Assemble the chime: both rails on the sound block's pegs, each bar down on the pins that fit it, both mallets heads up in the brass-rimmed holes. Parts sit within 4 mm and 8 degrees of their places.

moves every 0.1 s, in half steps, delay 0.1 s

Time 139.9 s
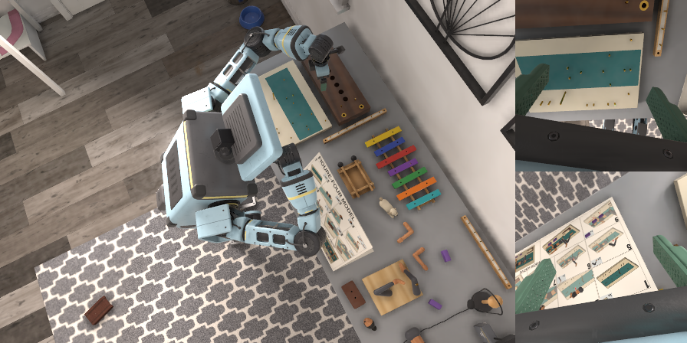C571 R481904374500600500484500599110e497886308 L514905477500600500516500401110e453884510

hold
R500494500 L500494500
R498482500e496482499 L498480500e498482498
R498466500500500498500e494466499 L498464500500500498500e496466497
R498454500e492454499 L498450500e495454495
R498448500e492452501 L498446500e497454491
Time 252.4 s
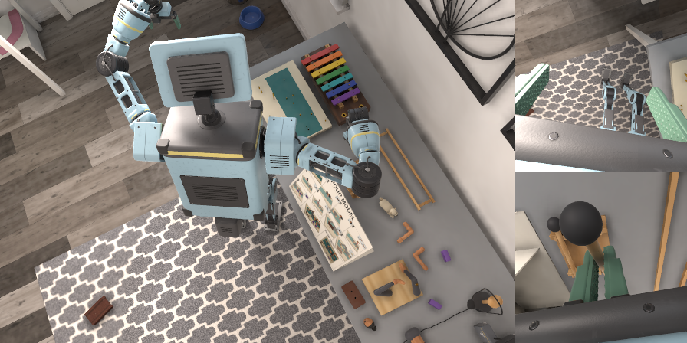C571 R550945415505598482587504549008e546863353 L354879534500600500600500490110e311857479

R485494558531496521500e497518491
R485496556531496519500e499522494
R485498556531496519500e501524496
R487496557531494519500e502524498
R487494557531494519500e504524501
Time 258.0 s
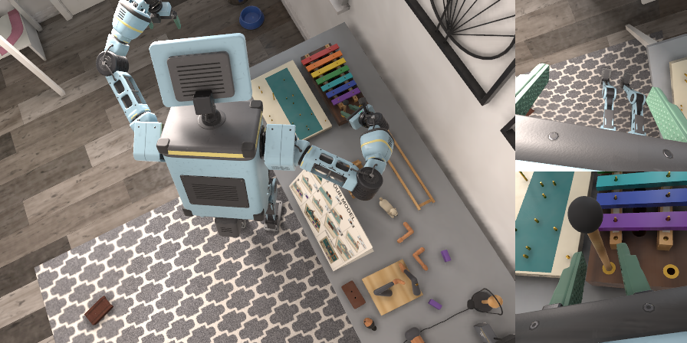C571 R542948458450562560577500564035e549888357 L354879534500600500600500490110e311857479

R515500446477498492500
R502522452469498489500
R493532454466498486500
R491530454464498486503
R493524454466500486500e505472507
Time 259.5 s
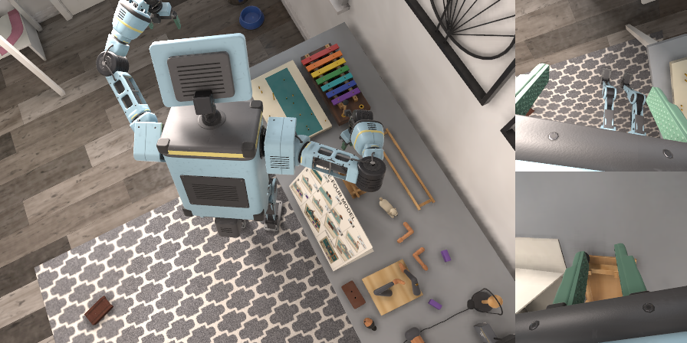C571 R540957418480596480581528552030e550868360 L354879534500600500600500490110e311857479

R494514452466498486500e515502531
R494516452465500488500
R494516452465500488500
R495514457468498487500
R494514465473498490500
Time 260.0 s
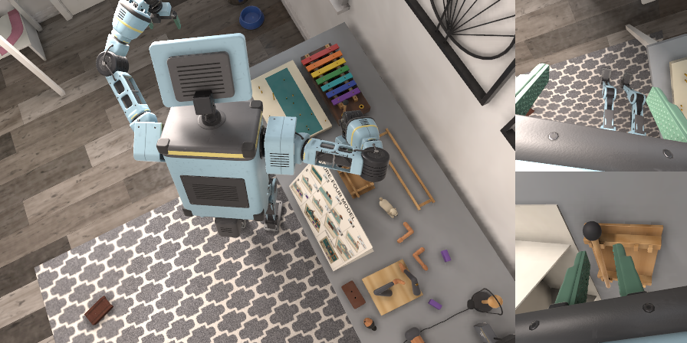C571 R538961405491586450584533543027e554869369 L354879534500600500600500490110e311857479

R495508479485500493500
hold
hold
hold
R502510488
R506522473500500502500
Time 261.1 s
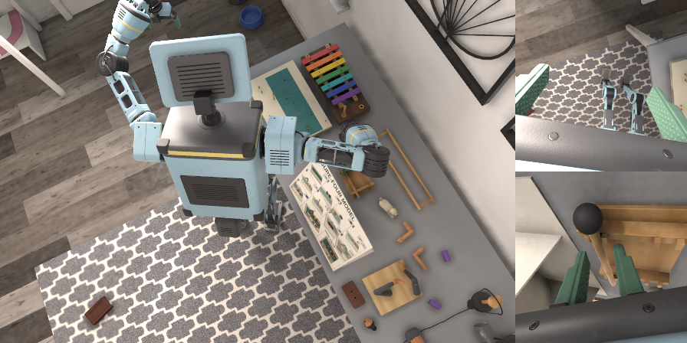C571 R539970392494581442585535539027e555869372 L354879534500600500600500490110e311857479

R504514478
R502508488
hold
hold
hold
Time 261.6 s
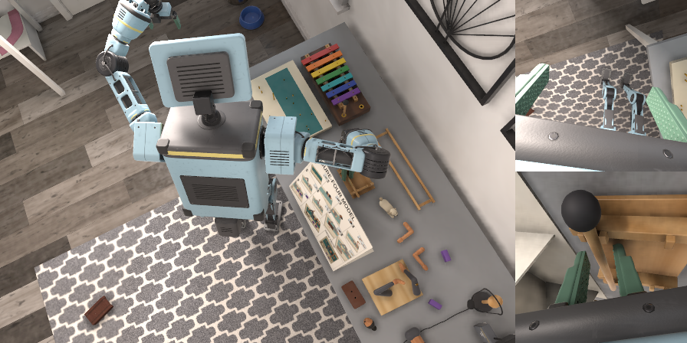C571 R540973387494581442585535539027e555869371 L354879534500600500600500490110e311857479

R500500500500500500472
hold
hold
hold
hold
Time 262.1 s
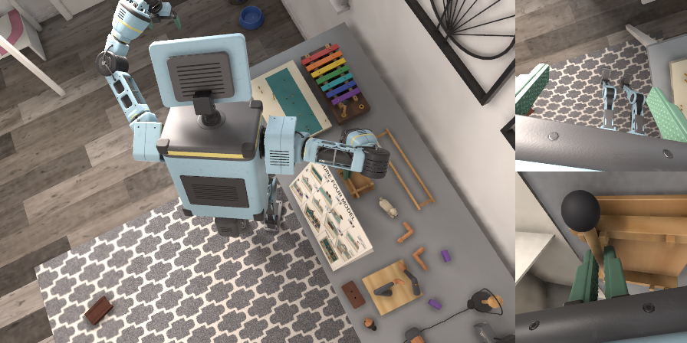C571 R540973387494581442585535539008e555869371 L354879534500600500600500490110e311857479

hold
R502492500
R504478503
R508466503
R513458506
R517460507
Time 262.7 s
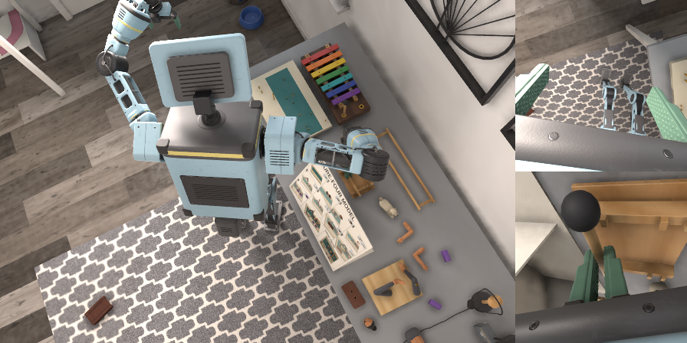C571 R541967388494581442585534540008e554867368 L354879534500600500600500490110e311857479

R515468507
R509480506
R504490503
hold
hold
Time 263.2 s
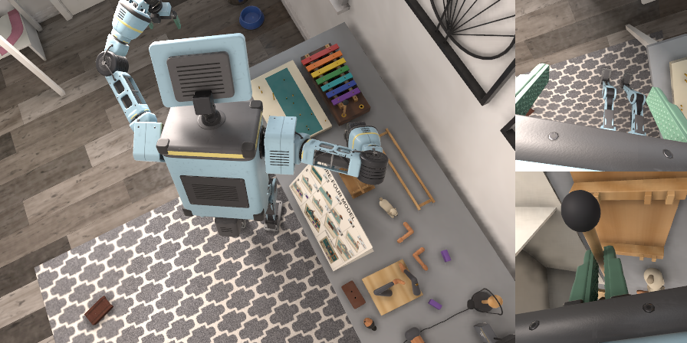C571 R544961389494581442585535539008e552864365 L354879534500600500600500490110e311857479

hold
R502484514508500503500e491498482
R505466531517500507500e483492467
R508450548525502510500e478490460
R511444558528502513500e480492462
R512450565532502513500e483500469
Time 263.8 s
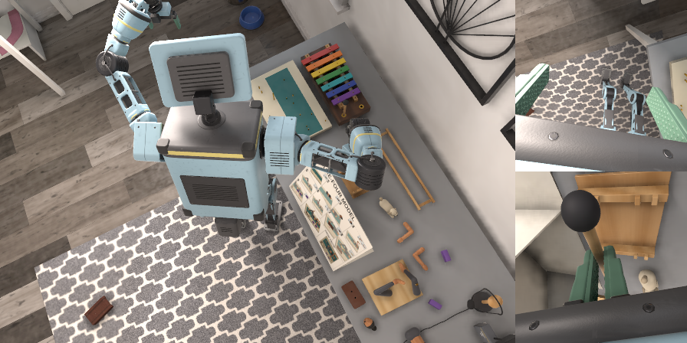C571 R545954396490587452584533543008e549862359 L354879534500600500600500490110e311857479

R512458567534502514500e488508476
R512470567534502514500e494514485
R511478569534502514500e499518492
R511488569534502516500e502522498
R513494569534502516500e506524503
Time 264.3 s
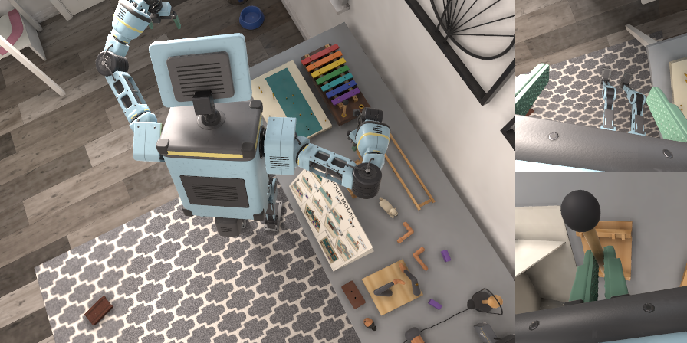C571 R548944414477596481581529552008e546864353 L354879534500600500600500490110e311857479

R513498569534502514500e507526505
R511498569534502514500e507526507
R511498569534502514500e509526509
R511496569534502514500e508526511
R513496569534502514500e510524514
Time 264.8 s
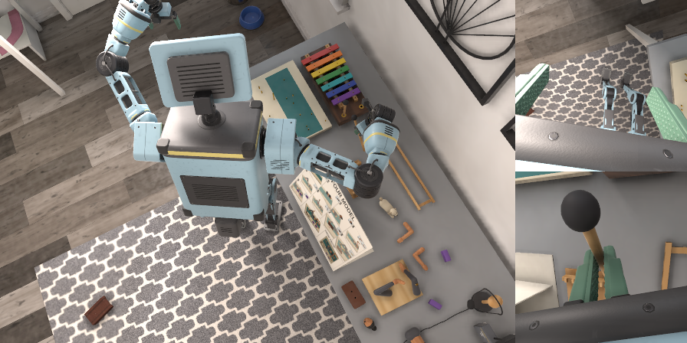C571 R551943433464592512578522559008e548872355 L354879534500600500600500490110e311857479

R512498567534502514500e510528516
R512490567534502514500e510526516
R512488565534502514500e509526518
R513480567534502514500e509524520
R514476565534502514500e510524524
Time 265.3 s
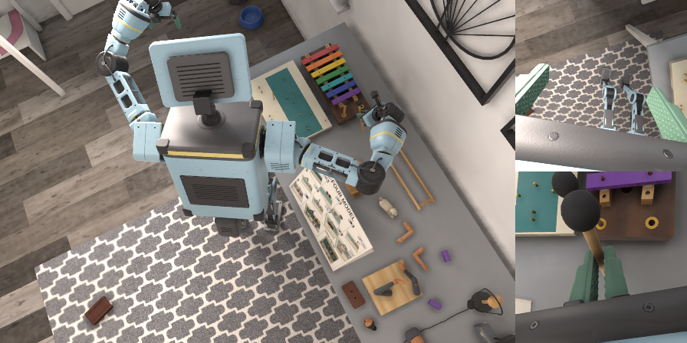C571 R555940451453578541576512563008e551879360 L354879534500600500600500490110e311857479

R512468567534502514500e510524526
R512466565532502513500
R509486556528502513500
R509502546525502510500
R506526525515502505500
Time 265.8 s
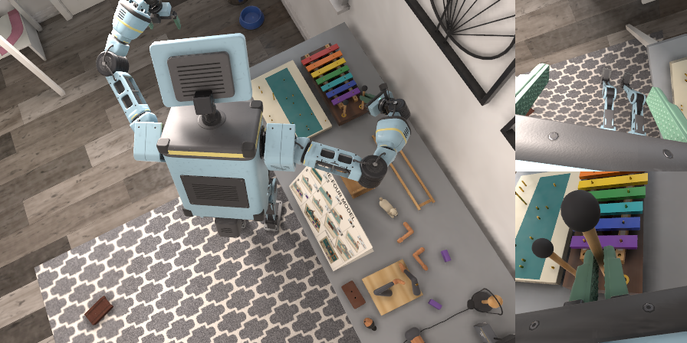C571 R558934469445556563576503565008e554884368 L354879534500600500600500490110e311857479

R503536509
R500524500
R500508498
R500502498
hold
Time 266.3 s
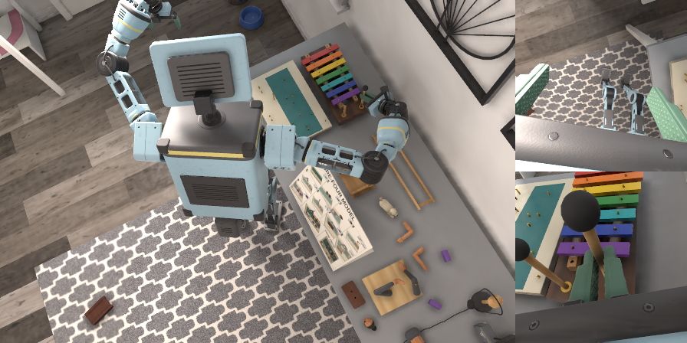C571 R559939472445550567577500564008e555886372 L354879534500600500600500490110e311857479

hold
R500506500
R500510498
R500512500
R502512500
